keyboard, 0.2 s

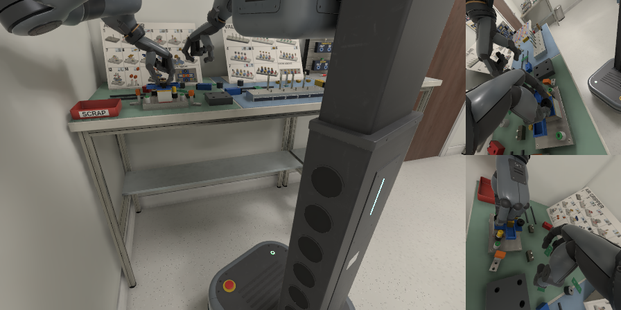R -119 116 916, -1 100 0, -92 -1 40, 21, tips 17 21 108, 26 72 109, 6 44 75, -13 40 67. L -231 160 807, 0 100 -1, -87 -1 -50, 7, tips 14 -30 123, 25 -63 124, 6 -45 64, -13 -42 57. Base. Camera 1104, 0 48 88, 100 -1 0

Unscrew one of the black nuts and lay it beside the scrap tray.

R> x1 L> a1 f1 s2 q22 x7 B 0 0 -0.1
